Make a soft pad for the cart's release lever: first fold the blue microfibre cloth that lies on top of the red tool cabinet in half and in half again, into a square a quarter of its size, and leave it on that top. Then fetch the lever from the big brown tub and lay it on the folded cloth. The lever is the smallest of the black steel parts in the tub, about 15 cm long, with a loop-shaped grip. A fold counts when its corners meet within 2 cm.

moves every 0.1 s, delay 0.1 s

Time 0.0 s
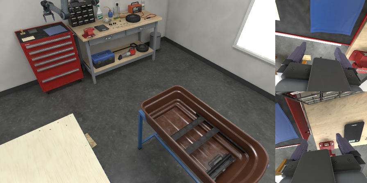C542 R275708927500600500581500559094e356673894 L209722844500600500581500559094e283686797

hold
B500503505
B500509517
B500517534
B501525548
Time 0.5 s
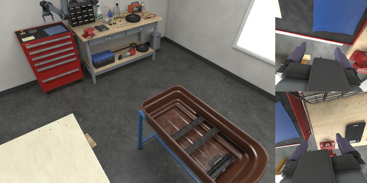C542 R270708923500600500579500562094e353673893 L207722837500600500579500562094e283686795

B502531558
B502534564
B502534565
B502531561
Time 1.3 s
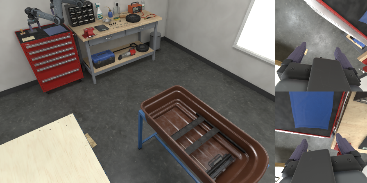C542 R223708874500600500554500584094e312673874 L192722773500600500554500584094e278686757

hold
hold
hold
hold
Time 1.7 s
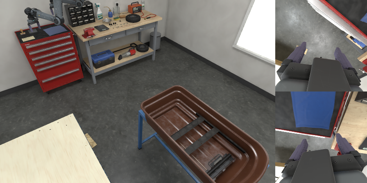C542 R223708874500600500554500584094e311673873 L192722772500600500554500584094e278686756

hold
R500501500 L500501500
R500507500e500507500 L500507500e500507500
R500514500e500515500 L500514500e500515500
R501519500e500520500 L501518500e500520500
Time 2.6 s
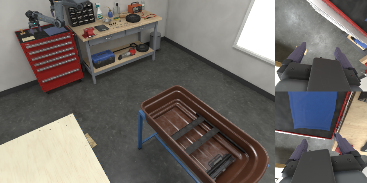C542 R223716873500600500554500584094e311681873 L192731772500600500554500584094e278694756

hold
R500501500
L500500500
R501502500500500501500 L500501504500500501500
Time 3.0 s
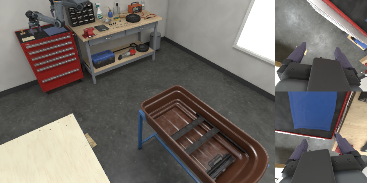C542 R223716873500600500554500584094e311681873 L192731772500600500554500584094e278694756

R503506500500500503500 L501503511500500503500
R506512501501500506500 L504507521501500506500
R509519502501500510500 L505511532502500510500
R511523502501499512495 L506514539502500512495
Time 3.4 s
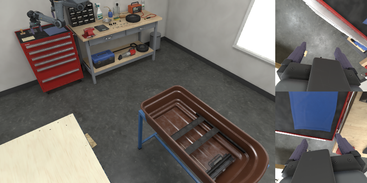C542 R224719874495600500554502584094e315684872 L193732777495600501554502584094e281695757

R511524502502496512500 L507514543503501512500
R511524502504493511483 L506514543505501510483
R511524502505490510500 L507514544507501508500
R511523503506489510486 L508513543508502508470
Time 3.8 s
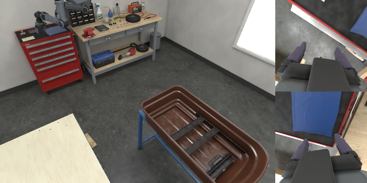C542 R229729874478597502548509587079e330691869 L195738796478597505554508584094e289695760

R511522502506488510500 L507513543508503508500
R512523502506488509487 L507513543508502507460
R512523501506488509500 L508512543508502507467
R509518501505491507500 L506510533506502506500e514497514
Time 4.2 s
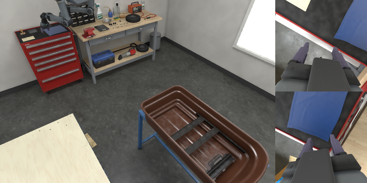C542 R234739875463593505530507595051e344694866 L198744815468593517556504583070e298695771

R504508500502496503500 L503505515e502501495
R499500500500499501500 L499500502e495503483
L499499499501500500500e492502481
R503504500501498501488 L502502506502501501488e493501483
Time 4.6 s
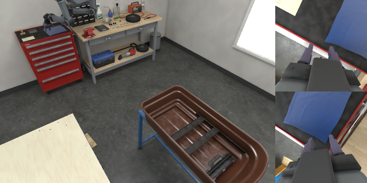C542 R236744876456590506521504598052e350695865 L199747824463590522557503582051e300695770

R506513501503494504500 L504507522504502503500e497501493
R509517501504491506485 L506510531506502504497
R508513501504492506500 L506508527505501504500
R505507500502495504500 L503504516503501503500
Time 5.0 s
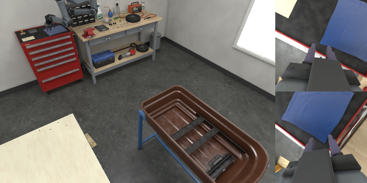C542 R239749876451587505513502599039e355696864 L201749832460587528558501581036e298695767

L500501507
R500501500
hold
hold
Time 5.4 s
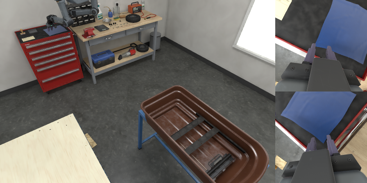C542 R240751876448585504509500600037e358696864 L201750836458585531559500581036e298695768

R496508500 L498508501
R493517500 L496517504501500500500
R491523500 L495523506
R492526500 L496526505
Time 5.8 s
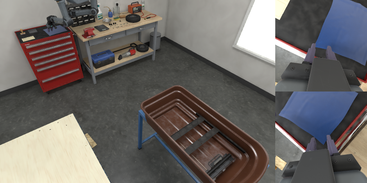C542 R238754876448585504509500600037e356696864 L200754837458585531559500581036e298695770

R494522500501500501500 L496523502
R498517499 L498517501
R501512500500500500500 L501512501
R500508500 L501508500
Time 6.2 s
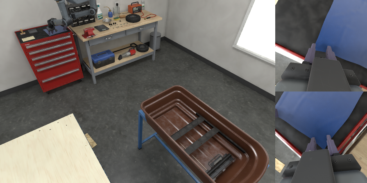C542 R236764876448585505509499600037e352695865 L199764839458585531559500581036e294695772

R499505500 L500505500
hold
R501500500
L500500499
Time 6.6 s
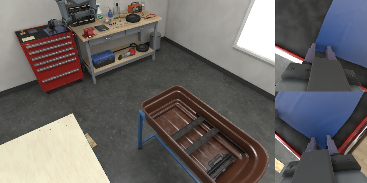C542 R236766876448585505509500600037e351695865 L199766839458585531559499581036e294695772

hold
R500502500 L500502500
R500504500 L500503500
R500504500 L500503500
R501505500
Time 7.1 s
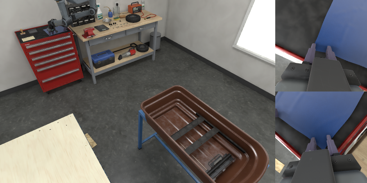C542 R236767876448585505509500600037e351695865 L199767839458585531559499581036e294695772

L501503499
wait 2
R501505499500500499490 L501503500500500500490
R500504499 L502504501
R499504498500500500490 L503504501500500500490
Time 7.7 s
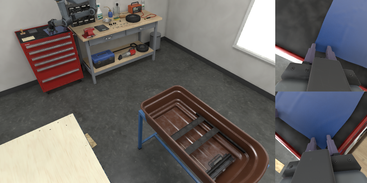C542 R236767876448585505509500600037e351695865 L199767839458585532559499581036e294695772

R499504497500500500490 L505503502
R500504497500500499490 L505504502499500500490
R499504497500500499490 L505504502499500500490
R499504497500499500490 L505504502500500499490
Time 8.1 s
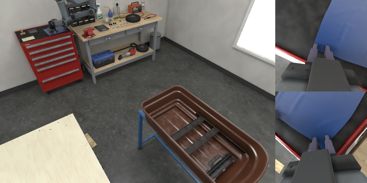C542 R235767875448585505509499600027e350695865 L200767840457585531559500581026e294695772

R500504497 L505504502500500499490
hold
R501504498499500499491 L502505499499500500492
R501504498499500499492 L502504499499500499492
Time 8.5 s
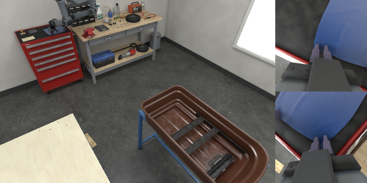C542 R234767875447585505508499600017e350695865 L200767841457585532559499581016e295695773

R501504498500500500495 L503504499499500499492
hold
L502504499500500500494
hold
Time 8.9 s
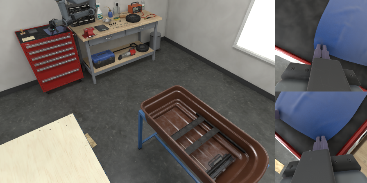C542 R234767875447585505508499600004e350695865 L201767841457585532559499581006e295695773

hold
R502504499500500499490
hold
hold
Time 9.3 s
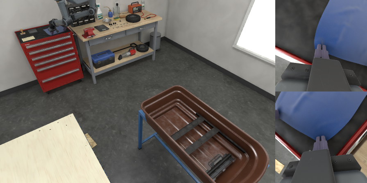C542 R234767875447585505509499600004e350695865 L201767841457584532559499581003e295695773

R502498499499500499500 L501499497499500499500
R502491499 L501491497498500499500
R500479498 L499479499
R499469498500501499500 L498469501499501500500
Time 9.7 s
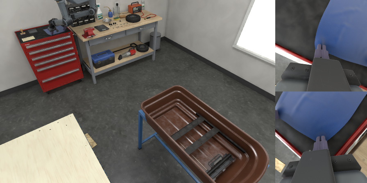C542 R234764874448585505509500600004e350695864 L201764840458585531559500581003e295695772

R498461495499503499500 L495461500
R497455492499505500500 L492455499499502500500
R496451490500507500500 L490452499500503500500
R496450489501508500500 L489451499500503500500
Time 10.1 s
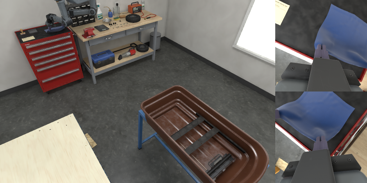C542 R234745872449586507514501599003e352695864 L199745840459586531561501579003e295695770

R496450488500508500500 L489450499500503500500
R496449489500508500500 L489449499500503500500
R496449489500508499500 L489450499500503499500
R496450489500508499500 L488450499500503500500
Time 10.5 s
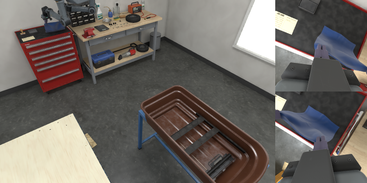C542 R232723866450585513526500597003e346694876 L194723839460586533565501576003e290695772

R496450489500508500500 L488450499500503500500
R496454490500508500500 L489454499500502500500
R496468494500507499500 L491467501500502500500
R497484498499505499500 L493485503500502500500
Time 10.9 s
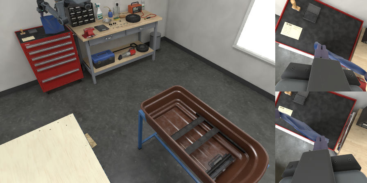C542 R231702862451585519537500593003e326684896 L189702839461585535568500574003e282694778

R496503505 L494504509500502500500
R492518515 L493519516500502500500
R488524525 L489525525500503500500
R485525532501500501500 L486525532500504500500
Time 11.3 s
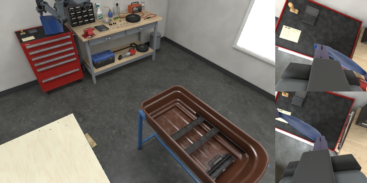C542 R228705866453586519540501592003e325684895 L186705844463586536570500571003e279693782

R484527536502500502500 L485527536501503501500
R485530536502501503500 L486530535502503502500
R486532534502501504500 L486532533503503503500
R486532533502500504500 L486532532503503503500
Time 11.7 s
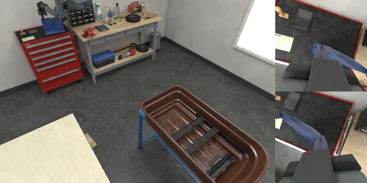C542 R221718881451585521540500592003e332690881 L179718860464585539574500568003e274690789

R487534532502500504500 L487534531503503503500
R487536530502500505500 L487535530504502503500
R487536529502500505500 L488536528504502503500
R488536528502500505500 L489536527504502503500
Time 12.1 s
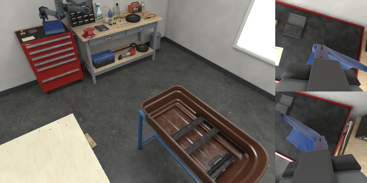C542 R215733894446581523540500592003e334692871 L173733873462581545576500565003e269686796

R490532522 L491533521503501503500
R495527512501500502500 L496528511
R502517493500500499500 L504519492499500499500
R510509475498500496500 L511510474497498497500
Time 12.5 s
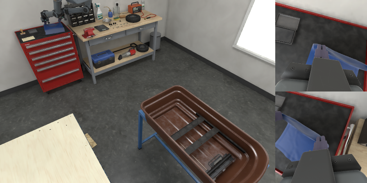C542 R212747902444579524540500592003e331691871 L170746880461579547577500563003e261681801

R515508465497500495500 L515509464495497496500e522515485
R516510464498500495500 L515510464495497496500
R514513466498501495500 L514514467496498497500
R512517469498501496500 L512518469497498498500
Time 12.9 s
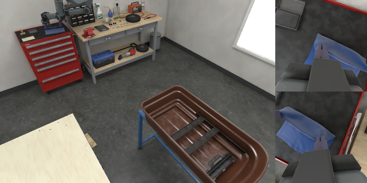C542 R218750889449583522540501592003e334692866 L176750867463583541575500566003e269686794

R510515477499500497500 L509515477498498498500
R507511486 L506510486499498499500
R502505494 L503505494
hold
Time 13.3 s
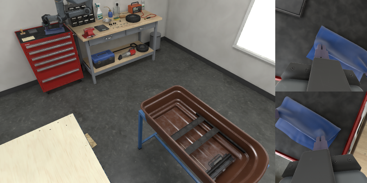C542 R223757878453586521540500592003e336693863 L180757857464586538573500568003e274690789

hold
hold
hold
hold
R503502493 L503502492496499498500
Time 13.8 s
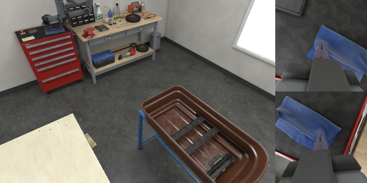C542 R223757878453586520540500592003e336693862 L180757856464586538573500568003e275690789

R506505485500499500500 L506505484492499496500
R508507479500498500500 L509508478490498495500
R508509479500498500500 L510510476491498496500
R505512486 L507512484499499499500
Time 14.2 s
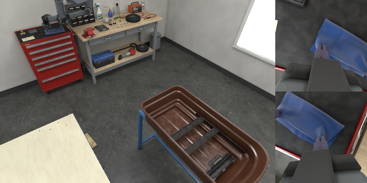C542 R225759871452585520538500592003e338693861 L183759849469591527571504570003e274691786

R502514495500499500500 L502513494506499503500
R500512501 L500512501509500505500
R499510503 L499509503509500504500
R499505502 L499504501506500502500
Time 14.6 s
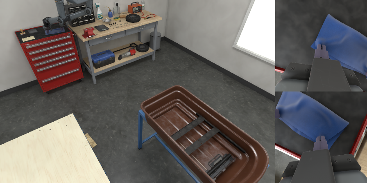C542 R226764869452585519537500593003e339693859 L185765847465587534571501570003e279692784

L499501500
hold
L500500501
R500501500
hold
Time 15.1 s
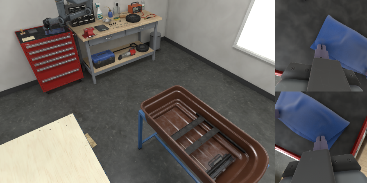C542 R226765869452585519537500593003e338693859 L184765847464586537571500570003e280692784

hold
hold
L500500501
hold
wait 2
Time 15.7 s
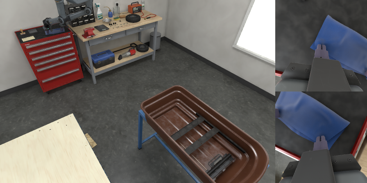C542 R226765869452585519537500593003e338693859 L184765847464586537571500570003e280692784

R501500499 L501500498
R502500498500500500517 L502500496500500500517
R502500498 L500501496
R502500500500500500536 L497500498500500501536
R503500501 L495499499
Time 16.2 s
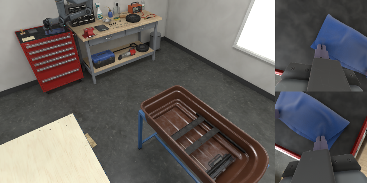C542 R227765869452585519537500593003e339693859 L185765846464586537571500570003e280692784

R504501502 L496500498500500500500
R503500501 L496500498
R502499501 L496500498
hold
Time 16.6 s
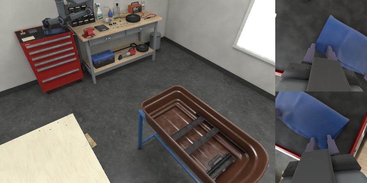C542 R228765869452585519537500593039e340693859 L183765845463585537571500570039e279692783

R501500501 L499500499
hold
hold
hold
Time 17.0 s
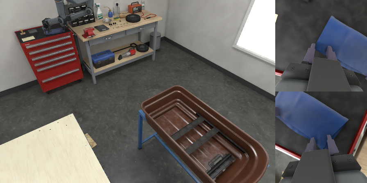C542 R228765870452585519537500593039e341693859 L182765845463585537571500570039e279692783

R500493500 L500493500
R500485501 L501485500
R499478505500499499500 L507478502501502500500
R497475511500498498500 L515474505503505501500
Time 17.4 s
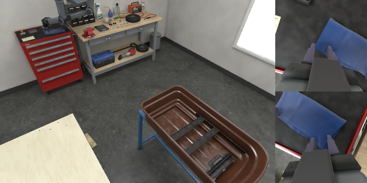C542 R228761870452585519537500593039e341694860 L183761845463585537571500570039e280692783

R493478521500496497500 L527478509505510503500
R491485529499494496500 L539484512506514505500e531504488
R490489532498493496500 L546488514507515505500e531503483
R490490530498493496500 L548489515507514504500e526502479
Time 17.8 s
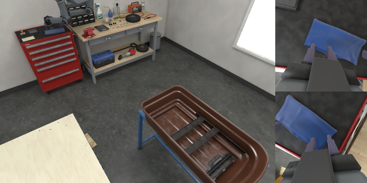C542 R225752880455588515530499595039e339693864 L196751849466580549582500557039e291694780

R493493523499495497500 L548493519505511503500e525501482
R496497515500497498497 L548498522503508502497
R499501507500498499500 L548501524502504501500
R499502502 L544501524e515499486
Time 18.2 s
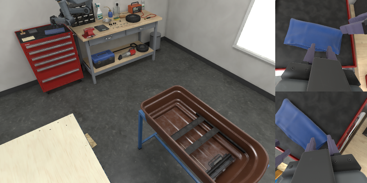C542 R222750889458590511523499597039e334692867 L217749858470576558589500545039e303694773

L534502518e507500487
R500501500 L522502511e505499495
L511501507
hold
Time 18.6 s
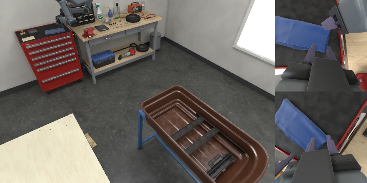C542 R222750889457590510523500597036e334692867 L230750866470575559589500545036e308694769

L500500500
hold
hold
hold
R497509500 L498508502
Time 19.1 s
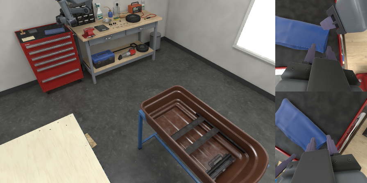C542 R222750889457590510523500597036e334692867 L231750866470575559589500545036e309693769

R494518501 L497517504
R492523502 L496523506
R493525502499500500500 L497526505
R496522501 L498523503
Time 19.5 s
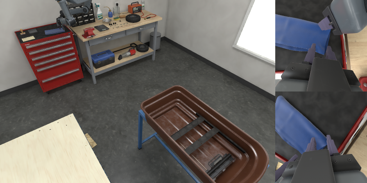C542 R219759890458590510523500597036e330691867 L229758868470575559589500545036e306694771

R499517501 L499518501
R500513500 L500512500
R500509500 L500509499
R500504500
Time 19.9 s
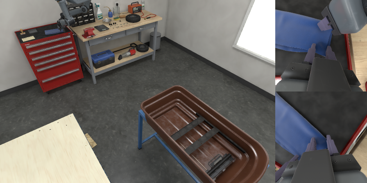C542 R219766890458590510523500597036e327690867 L229765869470575559589500545036e303694772

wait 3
R500502500 L500502500
hold
R500502500 L501502499
R501503499
L501502499500500499500
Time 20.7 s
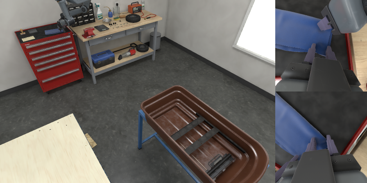C542 R218767890457590509523500597036e326689868 L229766869470575559589500545036e302694773

R501503500
hold
hold
R501503499500500500490 L501503500500500500490
hold
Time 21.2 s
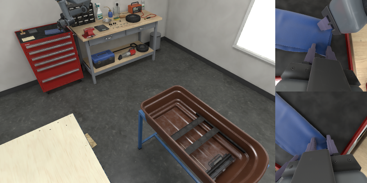C542 R218767890457590509523500597036e326689868 L229766869471575559589500545036e302694773

hold
hold
R502504499500500499497
L501503499499500499497
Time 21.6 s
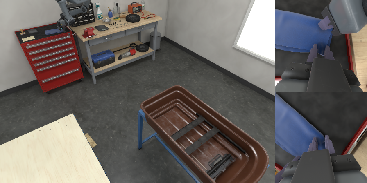C542 R218767890457590510523500597024e326690867 L229766869470575560589500545026e302694773

hold
hold
R502504499500500500490 L501504500500500500490
L501503500
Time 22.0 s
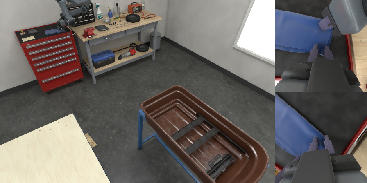C542 R218767890457590510523500597018e326689867 L228766869470575559589500545017e302694773

R503504499500501499493 L502503500499500499493
R503504499500500499493 L502504500499500499493
R503504498 L502503500
hold
